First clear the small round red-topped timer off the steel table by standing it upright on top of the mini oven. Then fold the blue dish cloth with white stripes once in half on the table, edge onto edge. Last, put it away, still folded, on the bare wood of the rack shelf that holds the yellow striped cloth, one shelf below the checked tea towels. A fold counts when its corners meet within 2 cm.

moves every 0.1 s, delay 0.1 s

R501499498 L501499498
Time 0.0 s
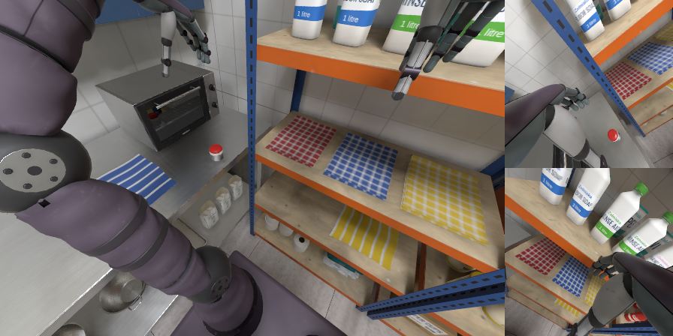C547 R556527325500600500559500581114t515476637i521609641m504609641r487610636l472611618e561530232 L455540381500600500441500419114t515524637i521391641m504391640r487390636l472389618e436536286

hold
hold
L500499499
R500500499
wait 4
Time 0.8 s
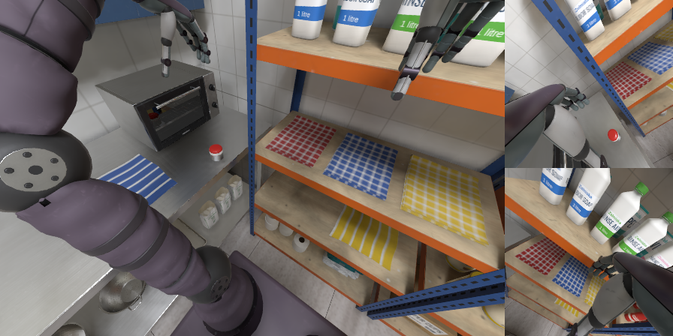C547 R556527325500600500559500581114t515476637i521609641m504609641r487610636l472611618e561530232 L455540381500600500441500419114t515524637i521391641m504391640r487390636l472389618e436536286

hold
hold
hold
hold
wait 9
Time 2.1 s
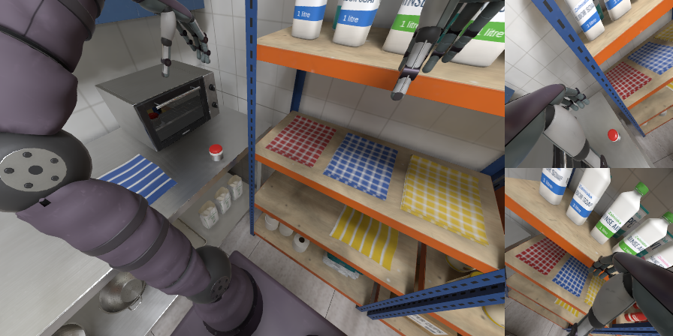C547 R556527325500600500559500581114t515476637i521609641m504609641r487610636l472611618e561530232 L455540381500600500441500419114t515524637i521391641m504391640r487390636l472389618e436536286

hold
hold
hold
hold
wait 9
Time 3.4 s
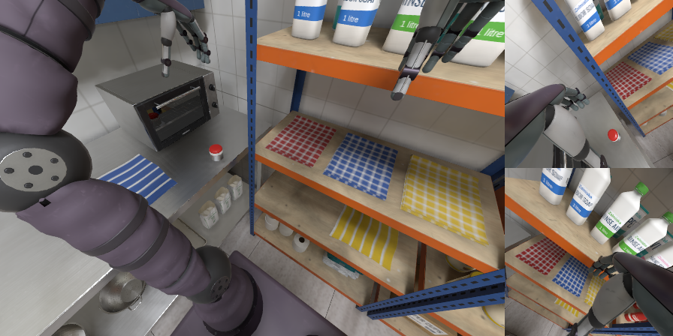C547 R556527325500600500559500581114t515476637i521609641m504609641r487610636l472611618e561530232 L455540381500600500441500419114t515524637i521391641m504391640r487390636l472389618e436536286

hold
hold
hold
hold
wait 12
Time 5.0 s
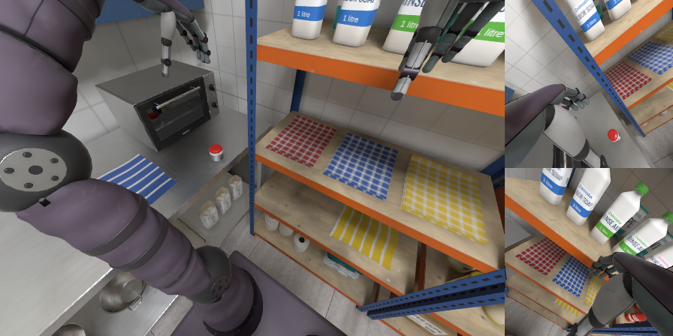C547 R556527325500600500559500581114t515476637i521609641m504609641r487610636l472611618e561530232 L455540381500600500441500419114t515524637i521391641m504391640r487390636l472389618e436536286

hold
hold
hold
hold
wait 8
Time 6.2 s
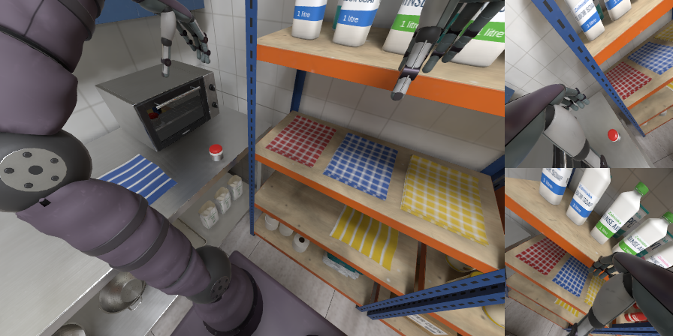C547 R556527325500600500559500581114t515476637i521609641m504609641r487610636l472611618e561530232 L455540381500600500441500419114t515524637i521391641m504391640r487390636l472389618e436536286

Li501500500r500515501l500504502
Li502500500m501500500r500546491l499534508
Li502500500m502500500r503572459l501570491
Lr504558443l505573456
Li501500500r503528452l507541442
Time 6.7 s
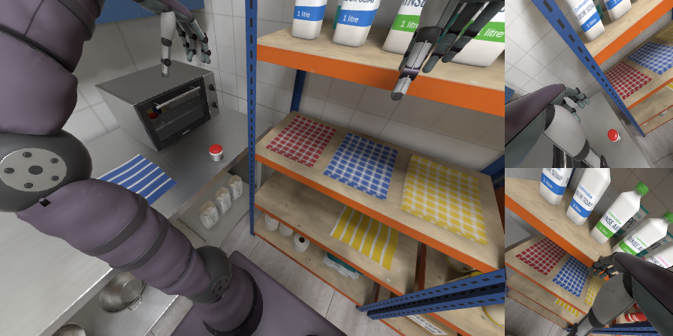C547 R556527325500600500559500581114t515476637i521609641m504609641r487610636l472611618e561530232 L455540381500600500441500419114t515525637i523391641m505391641r488441623l470429625e436536286

Lr501505478l504509458
Lr500501492l501497483
Lr500499494l501498494
hold
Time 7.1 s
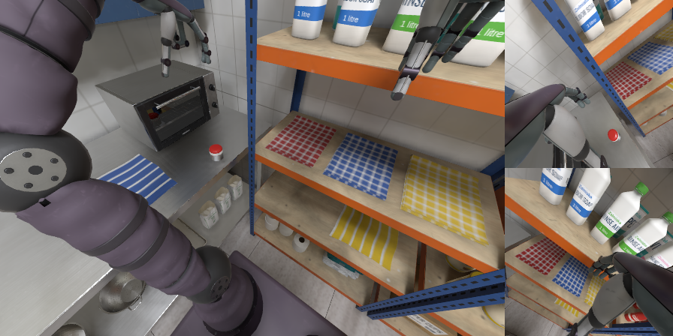C547 R556527325500600500559500581114t515476637i521609641m504609641r487610636l472611618e561530232 L455540381500600500441500419114t515525637i524391641m506391641r491468576l477470567e436536286

hold
Ri501500500r500485501l500496502 Ll500500499
Ri502500500m501500500r500454491l499466508
Ri502500500m502500500r503428459l501430491
